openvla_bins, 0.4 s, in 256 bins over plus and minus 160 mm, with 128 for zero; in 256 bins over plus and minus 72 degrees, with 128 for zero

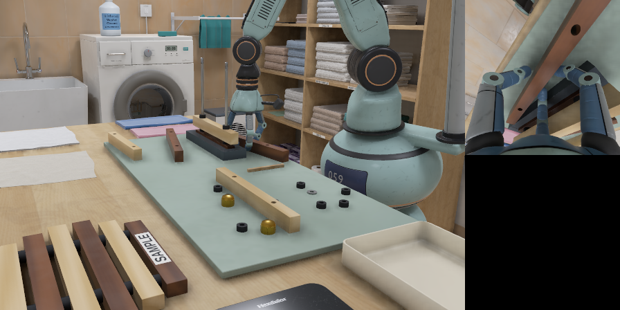R 38 -34 1302, -1 96 28, -79 17 -59, 43, tips 0 -30 147, 26 15 147, -26 15 147. Base. Camera 363, 1 -96 -28

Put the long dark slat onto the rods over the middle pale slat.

128 128 128 128 128 128 52 128 133 128 122 125 128 134 125 128 128 128 128
